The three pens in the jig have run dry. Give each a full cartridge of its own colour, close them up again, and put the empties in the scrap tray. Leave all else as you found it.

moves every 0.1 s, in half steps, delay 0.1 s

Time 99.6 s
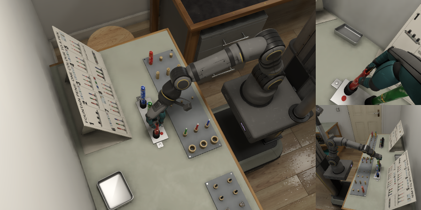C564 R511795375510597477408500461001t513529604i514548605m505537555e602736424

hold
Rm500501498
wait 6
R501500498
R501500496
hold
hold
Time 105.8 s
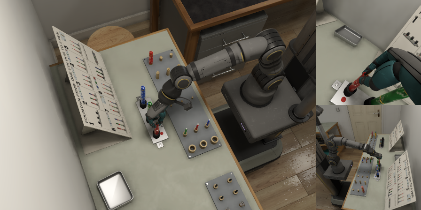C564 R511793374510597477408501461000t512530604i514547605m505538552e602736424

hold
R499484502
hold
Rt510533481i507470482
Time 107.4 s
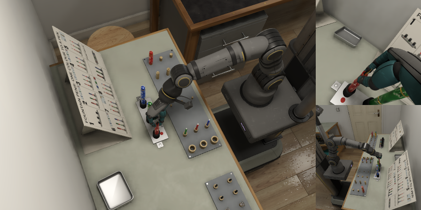C564 R511791374510597477408500461001t515529604i513548606m505538553e603736425

Rt499507498i501493498
Rm500500501
Rm500499502
Rt500507498i501494498
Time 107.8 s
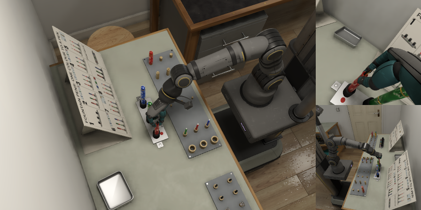C564 R511791374510597477408500461002t514529605i513548606m505538553e602736425

Rt500506498
R500502500m500500501
R498504499
hold
R499504502
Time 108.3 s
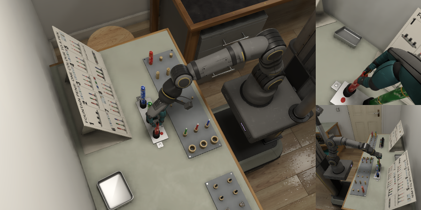C564 R511791374510597477408500461001t514529605i513548606m506537555e602736425

R499506502
R501506502
R499506502
R499506502
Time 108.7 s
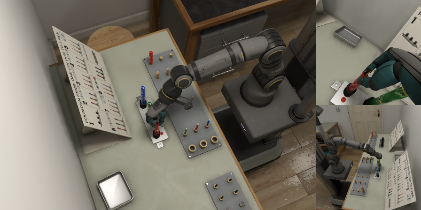C564 R511792374510597477408500461001t514529605i513548606m506537555e602736425

R499506502t499507498
R499508502
R500508500
Ri501493498
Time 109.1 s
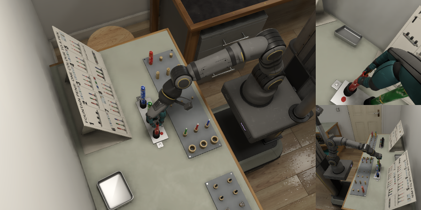C564 R512793375510597477408500461001t514529605i513548606m506537555e602736425

R498498499t499509497i501491497
Rm500500499
hold
R499500502m500501498
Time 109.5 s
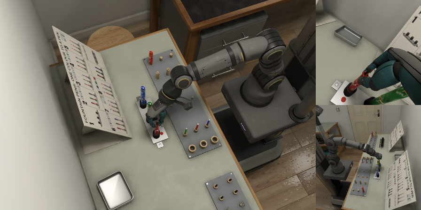C564 R511793374510597477408500461001t513529604i513548606m506537555e602736424

hold
hold
hold
Rt501510497i502490496
hold
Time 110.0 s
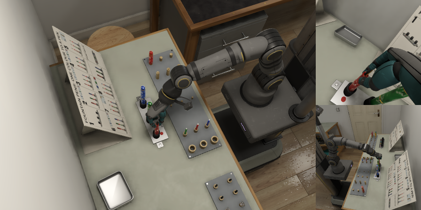C564 R511793375510597477408500461001t512529604i513548606m506538553e602736425

R498502499
hold
R498504499
R498504501
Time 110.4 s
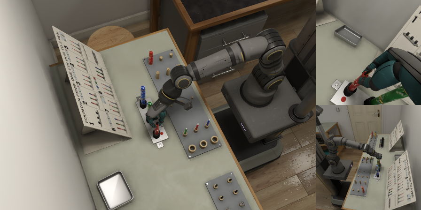C564 R511793374510597477408500461001t513529604i514548605m506538553e602736424

R498506501t501511497
Rt502513496i502488496
R499508502t502515495i502486495
Rt502517494i503483493
R499510502t502518493i503481492
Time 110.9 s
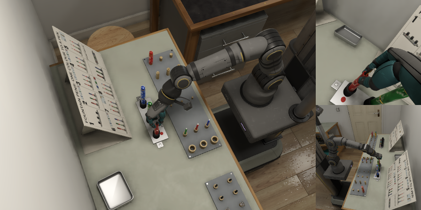C564 R511793375510597477408500461001t513530604i514548606m506538553e602736424

R498510499t502520492i503480491
R498510499
R498510499i504480491
R498500499
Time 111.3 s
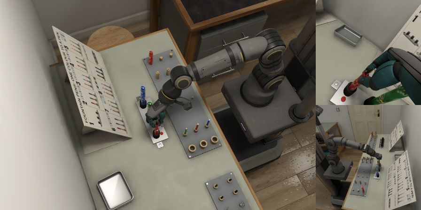C564 R511794375510597477408500461000t513530604i513548605m506538553e602736424

hold
hold
hold
R499502502
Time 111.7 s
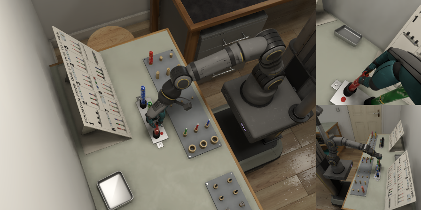C564 R511793374510597477408500461000t513530604i513547605m506538553e602736424

hold
Rt502522491i504479490
R500504500t503526487i505474486
R502506501t504527487
R502508501i505473485
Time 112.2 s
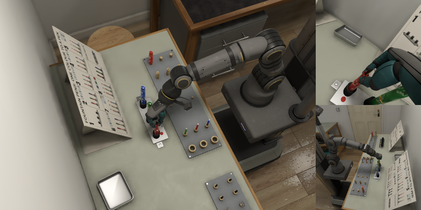C564 R511794375510597477408500461000t513531604i514548605m506538553e602736424

R500510500
R500510500
R500512500
R500514500
hold
R500514500
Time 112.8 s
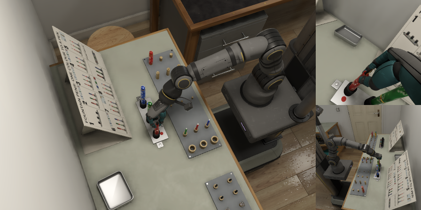C564 R512794375509597477408500461000t513531604i514548605m506538553e602736425

R500516500
hold
hold
hold
hold
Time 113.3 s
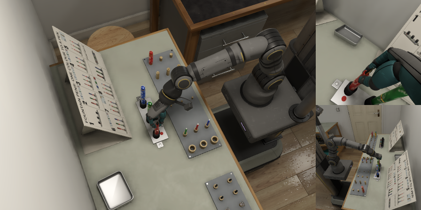C564 R512794375510597477408500461000t514531604i514548605m506538553e602736425

hold
R498508499t502525488i505474486
R498504499t502523490i504476488
R500500500t502521491i504478489
R500496500t502520492i504479490
R500494500t502519492i504480491
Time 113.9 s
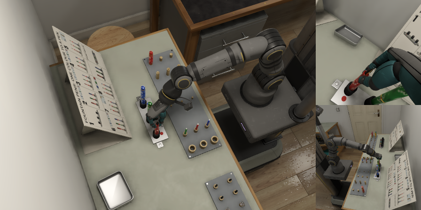C564 R512794375510597477408500461000t513530604i514548605m506538553e602736425

R500492500i504481491
R498488499t502518493
R498486499t501513496i502487495
Rt501508498i501492497
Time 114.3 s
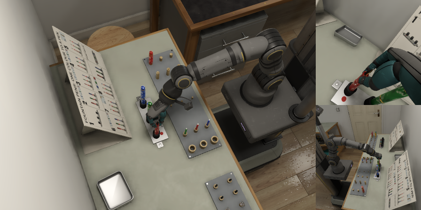C564 R512793375510597477408500461000t513530604i513547605m506538553e603736425

hold
R499498502
hold
hold
R499502502t502513496i502488496
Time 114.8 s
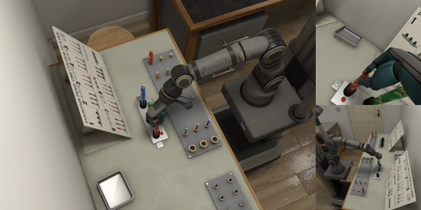C564 R512792375510597477408500461001t513529605i513548605m506538553e603736425

R500506500t502514495
R500510500i502487495
R500512500
R500514500
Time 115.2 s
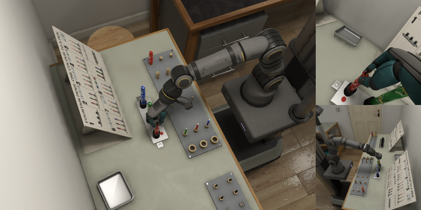C564 R512793374510597477408500461001t513530605i513548606m506538553e603736425

R499514502
R498516499t502515494i503486494
R498518499t502518493i503483492
Rt502520492i504480491
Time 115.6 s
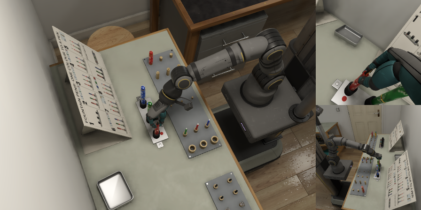C564 R512794374510597477408500461001t514530604i515548606m506538553e602736425

Rt501522491i501477489
Rt503524489i501475487
R498510501501500498500t505526488i504474486
Rt506527487
hold
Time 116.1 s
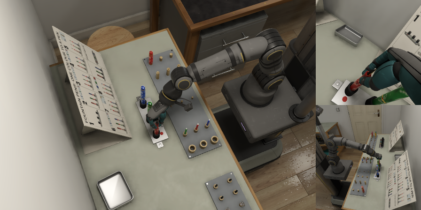C564 R512795374510597477408500461000t511530604i514547605m506538553e602736424

Rt507531484i506471483
Rt508534481i507468479
R500512500t507535480i507467478
R499514502
R498510506t499525483i506476482
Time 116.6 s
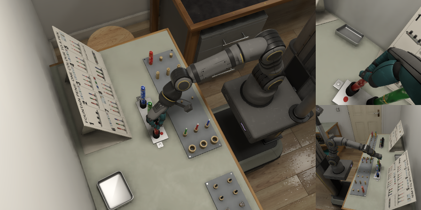C564 R512795374510597477408500461000t520539602i515538602m506538552e602736424

R496510505t499526483
R496512505
R496512505
R496514505
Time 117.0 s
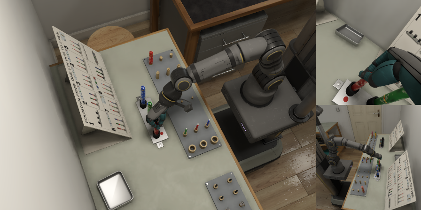C564 R512796374510597477408500461000t520539602i515537601m505538552e602736424

R496514505
R496516505
hold
hold
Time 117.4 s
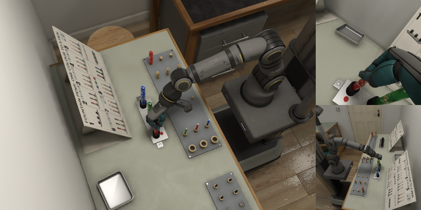C564 R512796374510597477408500461000t520539602i515537601m505538552e602736424

hold
hold
R498502506i505477484
R498496508t497515491i503488492m500500502
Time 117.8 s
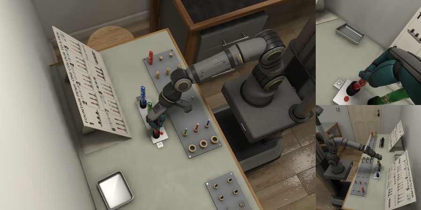C564 R512797374510597477408500461000t520539602i515537601m505538552e601736424

R498492508t494495500i499508501m500499506
R496488507t493481503i498521504m500499507
R496486505t493480503i498521503
R496484505i498517503m500500504
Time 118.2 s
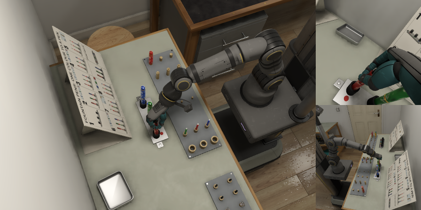C564 R512796374511597477408501461001t515529603i514549604m505537558e602736424

R499482502i499508501m500500503
R500480500i499502500
R499478502
R499478502m500500501
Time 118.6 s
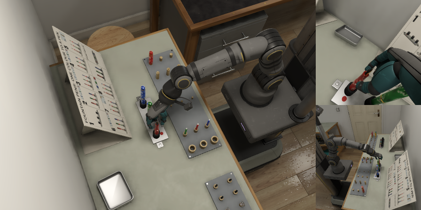C564 R512793374510597477408501461017t513519604i513560605m505537561e602736425

R501476504
R499478504
R499484504
hold
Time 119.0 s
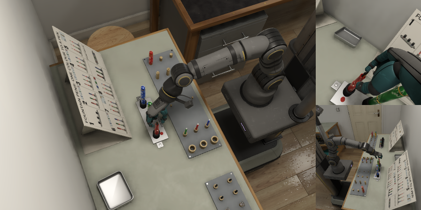C564 R512790375510597477408501461018t513518604i512560605m505537562e603736425

hold
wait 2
R499500498t500504500i500495500
R499500496
Rt500504500i500495500
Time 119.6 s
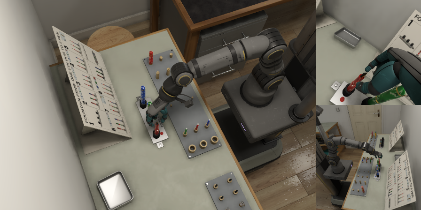C564 R512789375511597477408501461016t513519604i512559605m505537562e603736425

Rt500504500i501495500
Ri501495500
Rt500503500i501495500
Rt500503500i500495500
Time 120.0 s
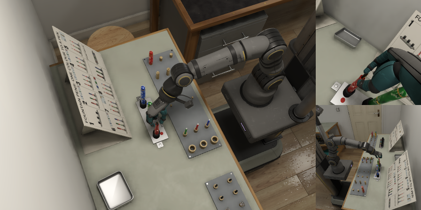C564 R512789374511597477408501461008t513524604i513553605m505537562e603736425

Rt500504500i500495500
Ri500495500
Rt500504500i501495500
Rt500504500i501495499
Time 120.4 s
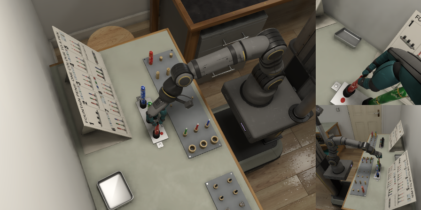C564 R512789374511597477408501461002t513528604i513547606m505537562e603736425

Rt499502500i500497499
Rt500503499i501496499
Rt500504499i500496499m500500498
Rt500503499i500497499
